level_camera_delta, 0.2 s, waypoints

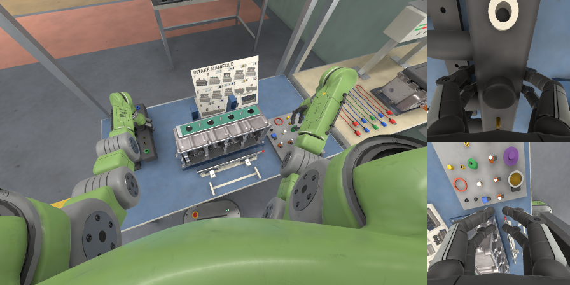R 396 598 396, 0 100 0, 13 0 -99, 12, tips 18 -14 147, 18 14 146, -18 14 147, -18 -14 147. L -415 779 470, 0 100 -1, 93 0 36, 63, tips 18 41 146, 18 -38 146, -18 -38 146, -18 40 146. Base. Camera 827, 0 89 45, 100 0 0

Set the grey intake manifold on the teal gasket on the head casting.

R500500500t500500500i500500500m500500500r500500500 L507460502500500500485t500466490i500552476m500552476r500445475 B500501500
